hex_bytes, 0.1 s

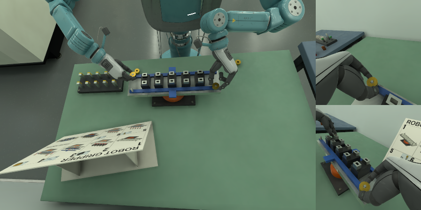R -188 564 369, 45 87 21, 44 0 -90, 11, tips 14 29 124, 15 65 125, 7 44 63. L 156 562 294, -27 88 -39, -82 0 58, 12, tips 15 -27 125, 15 -65 126, 6 -43 74. Base. Camera 678, -12 92 36, 99 13 0

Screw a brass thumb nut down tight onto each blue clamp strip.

800800800800800800FFF8008008008008008008008008008008008007EF805822FFF8087D17E980C8527EE8007FC7E8800800800
